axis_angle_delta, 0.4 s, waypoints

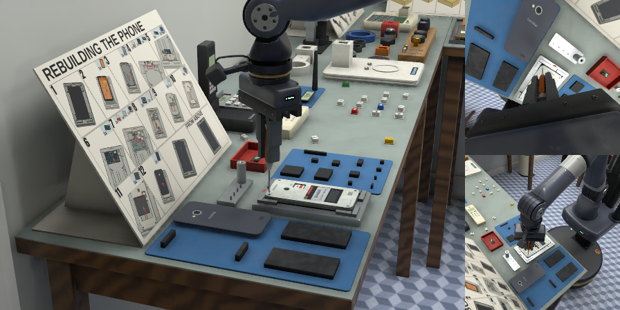R 560 60 96, 0 0 -100, 77 -64 0, 14. Base. Camera 253 1055 537, 32 -86 -39, -94 -34 -2

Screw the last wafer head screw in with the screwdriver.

position: -0.2 0.0 0.0; rotation: -0.01 0.00 1.00 51.7; gripper: 0.0
base: 0.0 -0.1 0.0
